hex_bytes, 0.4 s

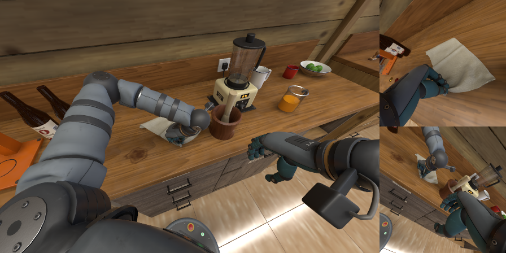R 178 304 131, 0 100 0, -34 0 94, 44, tips 15 18 124, 21 76 125, 4 76 125, -12 77 122, -27 79 109. L -41 464 313, 5 100 -4, 82 -6 -56, 0, tips 14 -41 126, 24 -51 126, 7 -54 127, -11 -42 56, -22 -42 51. Camera 489, 0 76 65, 100 0 0

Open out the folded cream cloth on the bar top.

8008008008008008008B38008008008008008008008008008008008008008008008018187FF800800800FFF7FD82F80B80D7E380A8027E280C8017FF80D7FB7FF80D
